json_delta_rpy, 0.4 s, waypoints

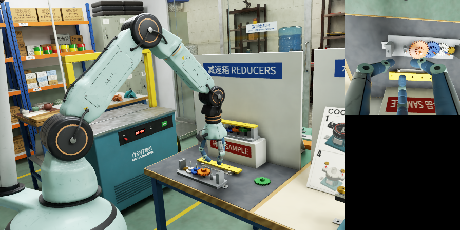R 444 -247 93, 1 -1 -100, 71 70 0, 39, tips 0 -27 147, 24 14 147, -25 14 147. Base. Camera -543 -629 553, 84 48 -25, 47 -88 -9

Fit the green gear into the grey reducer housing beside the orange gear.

{"arm": {"position": {"x": 25.9, "y": -119.5, "z": -12.1}, "rotation": {"roll": 0.4, "pitch": 0.6, "yaw": -9.7}, "thumb": {"thumb_x": 0.0, "thumb_y": -0.7, "thumb_z": 0.0}, "index": {"index_x": 0.5, "index_y": 0.5, "index_z": 0.0}, "middle": {"middle_x": 0.0, "middle_y": 0.1, "middle_z": 0.0}}, "base": {"forward": -0.2, "left": 0.1, "turn_left": 0.0}}
